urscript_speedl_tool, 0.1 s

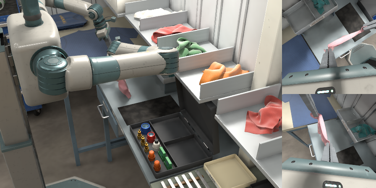R -110 973 1594, 8 79 61, 99 0 -13, 2. L -180 969 1772, 31 95 -2, -7 0 -100, 3. Base. Camera 1191, -1 58 82, 100 2 0

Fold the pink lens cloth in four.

speedl(in_tool([0.056, -0.002, -0.100, 0.00, 0.00, 0.00]), a=5) # right
rq_move(255) # right
speedl(in_tool([0.029, 0.008, -0.111, 0.00, 0.00, 0.00]), a=5) # left
rq_move(254) # left
set_base([0.000, 0.000, 0.00])
